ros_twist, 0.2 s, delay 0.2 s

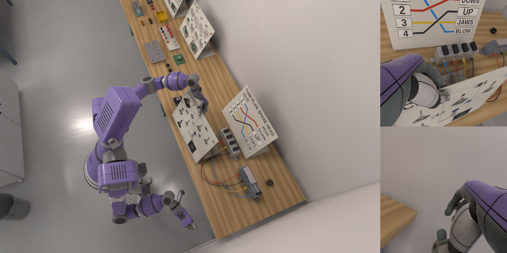R 366 -455 80, 40 -36 -84, 22 -85 47, 16, tips 17 25 107, 17 69 108, 6 44 74, -10 40 66. L 552 148 268, -40 -66 -63, -84 -2 55, 0, tips 17 -51 122, 22 -64 124, 5 -63 123, -12 -62 120. Base. Camera 293 -533 1514, 13 44 -89, 97 -24 2

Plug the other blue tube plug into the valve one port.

right_twist: {linear: {x: 0.000, y: 0.000, z: 0.000}, angular: {x: 0.00, y: 0.00, z: 0.00}}
right_gripper: {position: 0.017}
right_thumb: {thumb_x: 0.000, thumb_y: 0.000, thumb_z: 0.000}
right_index: {index_x: 0.000, index_y: 0.000, index_z: 0.000}
right_middle: {middle_x: 0.000, middle_y: 0.000, middle_z: 0.000}
right_ring: {ring_x: 0.000, ring_y: 0.000, ring_z: 0.000}
left_twist: {linear: {x: 0.040, y: -0.074, z: -0.003}, angular: {x: -0.05, y: 0.02, z: -0.18}}
left_gripper: {position: 0.000}
left_thumb: {thumb_x: 0.000, thumb_y: 0.000, thumb_z: 0.000}
left_index: {index_x: 0.000, index_y: 0.000, index_z: 0.000}
left_middle: {middle_x: 0.000, middle_y: 0.000, middle_z: 0.000}
left_ring: {ring_x: 0.000, ring_y: 0.000, ring_z: 0.000}
cmd_vel: {linear: {x: 0.000, y: 0.000}, angular: {z: 0.00}}
